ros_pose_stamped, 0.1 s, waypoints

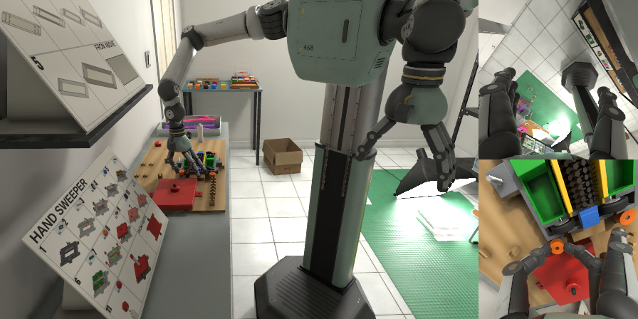R 386 -426 857, -2 4 -100, -47 88 5, 18, tips 0 -20 145, 23 87 141, 0 15 147, -23 79 145. L 455 359 1159, 0 0 -100, 0 -100 0, 126, tips 0 76 145, 23 -74 147, 0 -74 147, -23 -74 147. Base. Camera 1032 502 1400, -66 -63 -41, -69 72 0
right_pose: {position: {x: 0.3864, y: -0.4262, z: 0.8569}, orientation: {x: 0.242, y: -0.970, z: -0.022, w: 0.003}}
right_gripper: {position: 0.0175}
right_thumb: {thumb_x: 0.0000, thumb_y: -0.0200, thumb_z: 0.1446}
right_index: {index_x: 0.0230, index_y: 0.0873, index_z: 0.1412}
right_middle: {middle_x: 0.0000, middle_y: 0.0152, middle_z: 0.1466}
right_ring: {ring_x: -0.0230, ring_y: 0.0788, ring_z: 0.1449}
left_pose: {position: {x: 0.4548, y: 0.3592, z: 1.1585}, orientation: {x: 1.000, y: 0.000, z: -0.001, w: 0.000}}
left_gripper: {position: 0.1261}
left_thumb: {thumb_x: 0.0000, thumb_y: 0.0757, thumb_z: 0.1449}
left_index: {index_x: 0.0230, index_y: -0.0741, index_z: 0.1465}
left_middle: {middle_x: 0.0000, middle_y: -0.0741, middle_z: 0.1465}
left_ring: {ring_x: -0.0230, ring_y: -0.0741, ring_z: 0.1465}
base: {forward: 0.0000, left: 0.0000, turn_left: 0.000}

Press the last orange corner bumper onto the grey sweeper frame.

right_pose: {position: {x: 0.3864, y: -0.4262, z: 0.8529}, orientation: {x: 0.242, y: -0.970, z: -0.022, w: 0.004}}
right_gripper: {position: 0.0033}
right_thumb: {thumb_x: 0.0000, thumb_y: -0.0125, thumb_z: 0.1429}
right_index: {index_x: 0.0230, index_y: 0.0890, index_z: 0.1404}
right_middle: {middle_x: 0.0000, middle_y: 0.0044, middle_z: 0.1416}
right_ring: {ring_x: -0.0230, ring_y: 0.0784, ring_z: 0.1450}
left_pose: {position: {x: 0.4553, y: 0.3595, z: 1.1581}, orientation: {x: 1.000, y: 0.000, z: -0.001, w: 0.000}}
base: {forward: 0.0000, left: 0.0004, turn_left: 0.001}
